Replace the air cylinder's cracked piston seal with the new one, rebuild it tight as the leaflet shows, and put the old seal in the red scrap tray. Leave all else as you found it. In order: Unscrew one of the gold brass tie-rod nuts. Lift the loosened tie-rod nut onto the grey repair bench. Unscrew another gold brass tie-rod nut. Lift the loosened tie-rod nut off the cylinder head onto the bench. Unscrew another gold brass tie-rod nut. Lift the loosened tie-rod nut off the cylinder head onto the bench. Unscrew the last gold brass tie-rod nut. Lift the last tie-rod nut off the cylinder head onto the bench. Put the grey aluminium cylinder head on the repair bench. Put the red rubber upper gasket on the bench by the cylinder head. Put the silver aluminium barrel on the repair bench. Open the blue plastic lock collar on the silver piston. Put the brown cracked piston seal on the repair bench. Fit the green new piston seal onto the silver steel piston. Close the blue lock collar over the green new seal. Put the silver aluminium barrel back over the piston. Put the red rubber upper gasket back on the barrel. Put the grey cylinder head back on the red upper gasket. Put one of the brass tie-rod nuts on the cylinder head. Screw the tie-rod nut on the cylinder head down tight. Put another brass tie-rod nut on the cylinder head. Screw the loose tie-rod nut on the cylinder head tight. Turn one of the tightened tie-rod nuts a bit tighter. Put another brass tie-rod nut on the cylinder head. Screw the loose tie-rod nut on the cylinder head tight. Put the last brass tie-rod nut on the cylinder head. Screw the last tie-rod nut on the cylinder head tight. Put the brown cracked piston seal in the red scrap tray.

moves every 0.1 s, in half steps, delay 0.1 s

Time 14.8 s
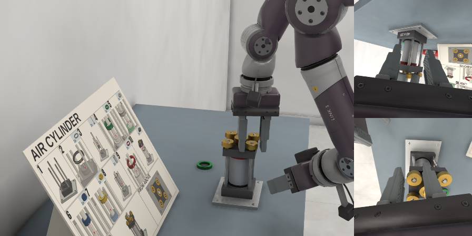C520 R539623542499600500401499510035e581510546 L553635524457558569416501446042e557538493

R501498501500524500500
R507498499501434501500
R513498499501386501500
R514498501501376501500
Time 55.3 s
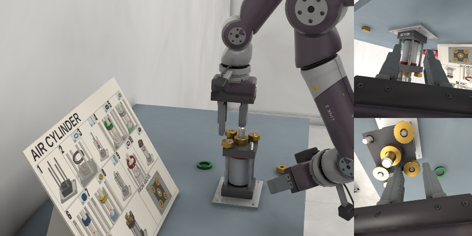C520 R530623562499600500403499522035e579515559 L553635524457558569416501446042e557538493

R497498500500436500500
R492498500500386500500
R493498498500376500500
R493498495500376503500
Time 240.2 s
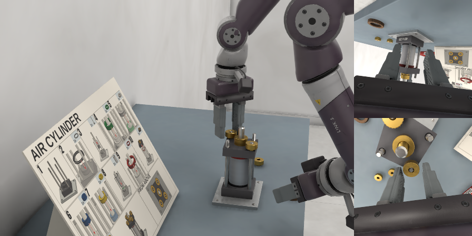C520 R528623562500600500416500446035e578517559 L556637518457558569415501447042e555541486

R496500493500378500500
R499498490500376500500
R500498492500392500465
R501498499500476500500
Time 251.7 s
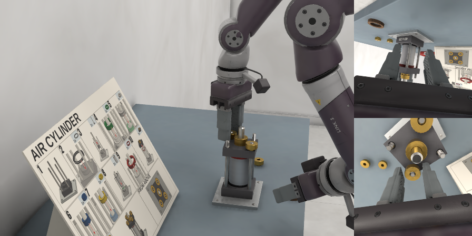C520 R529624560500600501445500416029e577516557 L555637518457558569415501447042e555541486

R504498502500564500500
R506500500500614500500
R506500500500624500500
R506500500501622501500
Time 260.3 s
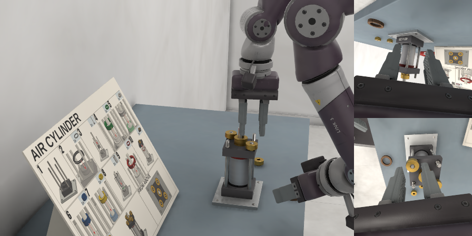C520 R539613544499600500400499505031e585503548 L555637518457558569415501447042e555541486

R505486567500448500500
R507498578500446500500
R508500580500446500500
R508508577500448500500
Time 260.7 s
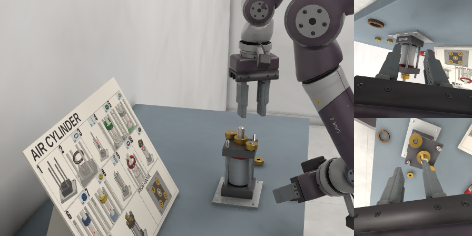C520 R540608556499600499405499468035e587499556 L555637518457558569415501447042e555541486

R509516574501450501500
R506530568501448501500
R505542561501448501500
R504558548500448500500
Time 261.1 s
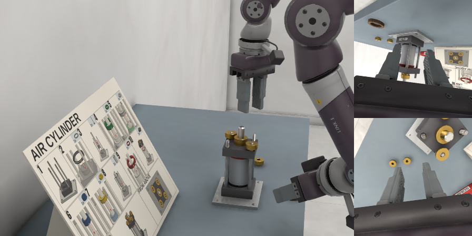C520 R541612572499600499423499436035e586502565 L556637518457558569415501447042e555541486

R503566535500448500500
R506572527501448501500
R505574523501448501500
R504576519501446501500
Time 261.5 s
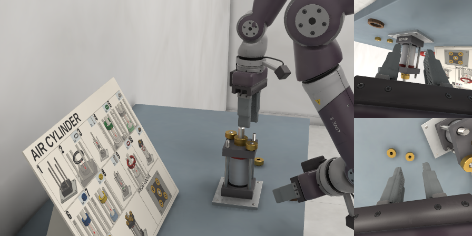C520 R541625580500600499453499412035e582512571 L555637518457558569415501447042e555541486

R501574513501448501500
R503572506501456501500
R503566503501466501500
R501540501500482503500
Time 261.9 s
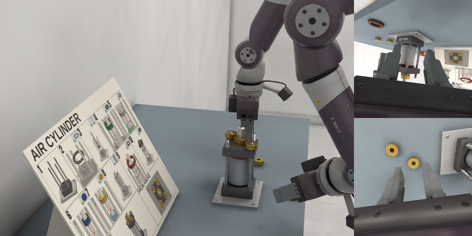C520 R542641583500600499487499401035e579525574 L556637518457558569415501447042e555541486

R501514499
R501500499501500501500
hold
hold
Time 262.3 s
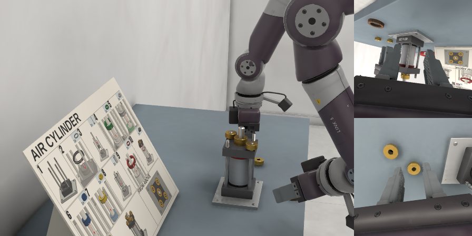C520 R542646584500600499495499400035e578530574 L555637518457558569415501447042e555541486

hold
hold
R501522499
R501542499
R503544497
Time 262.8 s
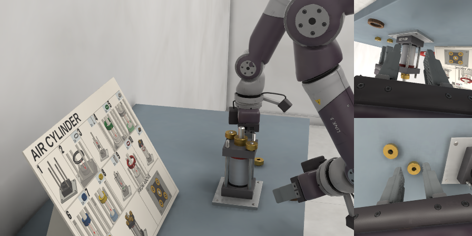C520 R542648584500600500495500400035e578531574 L556637518457558569415501447042e555541486

R501530499e491526503 Le500502500
R503514500
R503504500500500500465
hold
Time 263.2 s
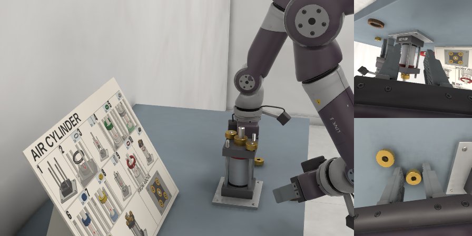C520 R542655583500600500495500400035e576538574 L555637518457558569415501447042e555541486

hold
hold
R501494499501498501500
R500468497501492501500
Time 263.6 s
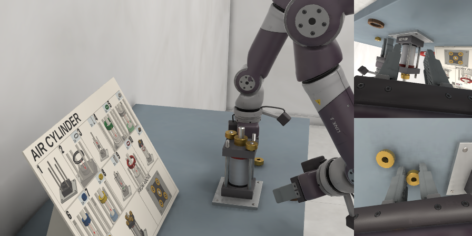C520 R542655583500600500495500400024e576538574 L556637518457558569415501447042e555541486

R502442493500484500500
R503430489499468499500
R503434483499454499500
R502436482500446500500
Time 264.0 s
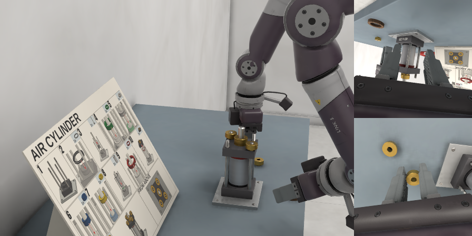C520 R542644582500600500512500401024e577529573 L556637518457558569415501447042e555541486

R502438479500444500500
R504438477500444500500
R504438477499446499500
R502438479499446499500
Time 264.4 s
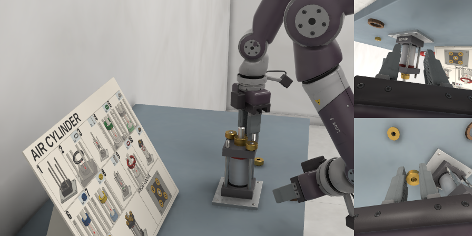C520 R542632577499600500550501413024e580517570 L555637518457558569415501447042e555541486

R502440479499446499500
R502442473500444500500
R504446466500446500500
R504454458500446500500
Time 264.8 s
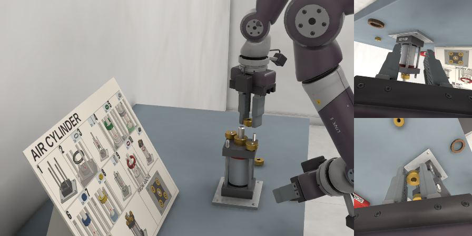C520 R542621573499600500576500435024e583507566 L555637518457558569415501447042e555541486

R502464449500446500500
R503472445499446499500
R502480446499448499500
R501510463499456501500
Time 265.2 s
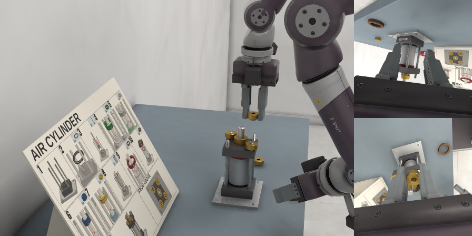C520 R542613562500600500597500474024e585501560 L555637518457558569415501447042e555541486

R503536483499464501500
R503532497499480501500
R501512501
hold
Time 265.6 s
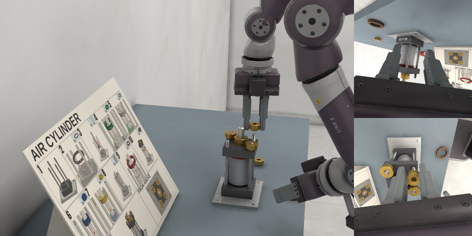C520 R542618558500600500600500495024e584504557 L555637518457558569415501447042e555541486

hold
R504508499501500499500
R504520499
R503524500
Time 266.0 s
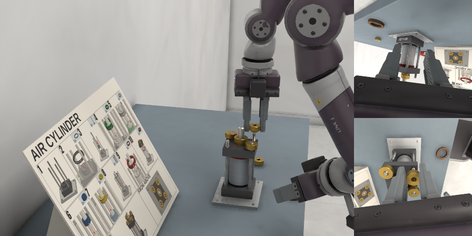C520 R542619558500600500600500495024e583505557 L556637518457558569415501447042e555541486

R503520500501508501500
R504512499501542501500
R507504499501580501500
R509498497500602500500
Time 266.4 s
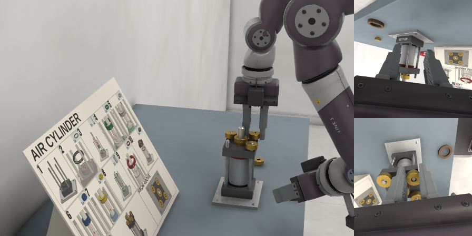C520 R542623558500600501597500476024e582508556 L555637518457558569415501447042e555541486

R510498496500608500500
R509498495500604500500
R507498493501606501500
R506498492501606501500
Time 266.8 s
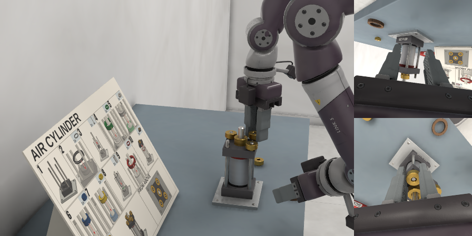C520 R544623557500600500553500415024e582507556 L555637518457558569415501447042e555541486

R506498492500606500500
R503498492500604500500
R503498492500598500500
R503498494500564500500
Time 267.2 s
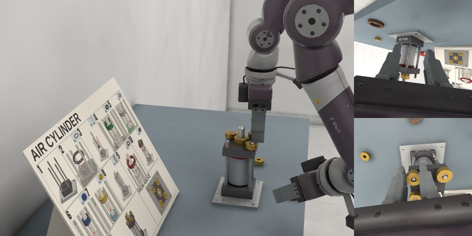C520 R544623556500600500489500401024e582507555 L555637518457558569415501447042e555541486

hold
R503498497
hold
R504498499500492500510
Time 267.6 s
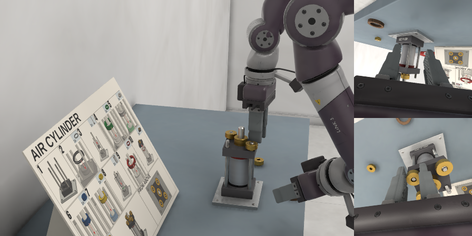C520 R544623556500600500461500408024e582507555 L555637518457558569415501447042e555541486

R504498502500454500500
R503496506500412500500
R503496509500390500500
R501498510500386500500
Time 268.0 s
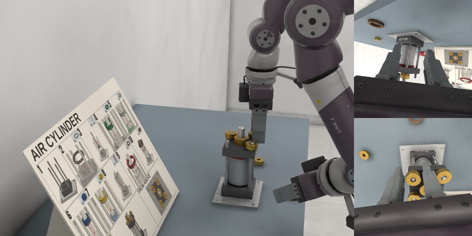C520 R544623556500600500492500400034e583507555 L556637518457558569415501447042e555541486

R500498508500384500500
R498498507499384499500
R495498507499386499500
R495500507500384500500
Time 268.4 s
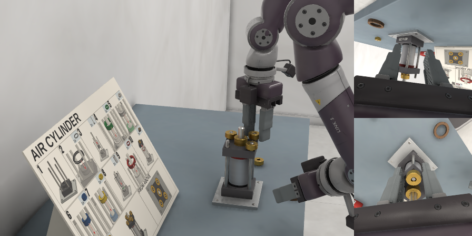C520 R544623558500600500568500427034e582507556 L555637518457558569415501447042e555541486

R493498504499384501500
R494498503499402501466
R501498501500480500500
R510498499501568501500
